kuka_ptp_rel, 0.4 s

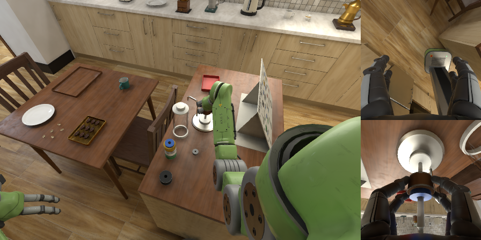R joints 29 14 21 77 155 98 51, 607 -465 118, 47 -17 -87, 33 94 0, 41, tips 19 -28 146, 18 28 146, -18 28 146, -18 -29 146. L joints 18 -37 95 58 69 -159 141, 416 306 202, 0 0 -100, 0 -100 0, 126, tips 18 74 147, 18 -74 147, -18 -74 147, -18 74 147. Torso joints 833. Base. Head -28 50. Camera 102 -38 796, 57 -30 -77, -47 -88 0

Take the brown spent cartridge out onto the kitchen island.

R: PTP_REL {A1 0.01, A2 1.35, A3 5.45, A4 1.32, A5 -5.34, A6 11.20, A7 -4.65}
R: GRIP(26.0)
L: PTP_REL {A1 -0.08, A2 0.11, A3 -0.03, A4 -0.10, A5 -0.04, A6 0.01, A7 0.06}
